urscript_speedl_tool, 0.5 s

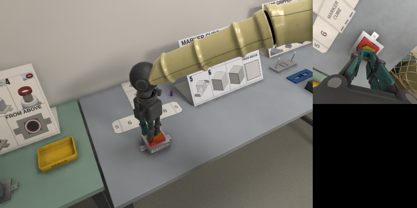R -55 567 496, 0 100 0, 72 0 -70, 19. Camera 656, -4 66 75, 100 6 0

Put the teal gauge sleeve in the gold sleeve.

speedl(in_tool([0.000, 0.002, 0.005, 0.00, 0.00, 0.00]), a=5)
rq_move(176)
